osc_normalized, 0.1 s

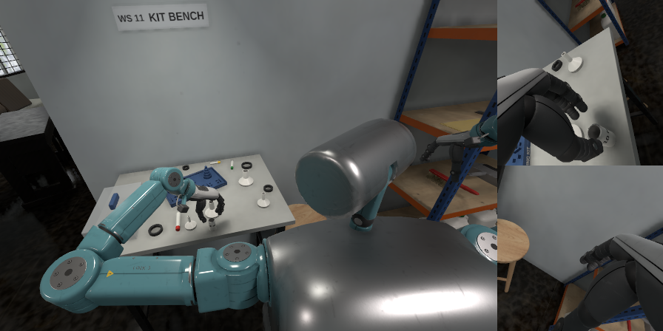R 415 -386 223, 0 0 -100, 100 0 0, 96, tips 15 -12 123, 21 106 124, 4 106 125. L 443 334 71, 0 0 -100, -57 82 0, 42, tips 15 -18 125, 21 -75 125, 4 -75 126. Base. Camera -119 222 616, 84 -3 -53, -7 -100 -4

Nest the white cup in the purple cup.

[0.000, 0.000, 0.000, 0.000, 0.000, 0.000, -1.00, 0.000, 0.000, 0.000, 0.000, 0.000, 0.000, 0.000, 0.000, 0.000, 0.000, 0.000, -0.012, 0.000, 0.000, 0.000, 0.12, 0.000, 0.000, 0.000, 0.000, 0.000, 0.000, 0.000, 0.000, 0.000, 0.000, 0.000, 0.000]
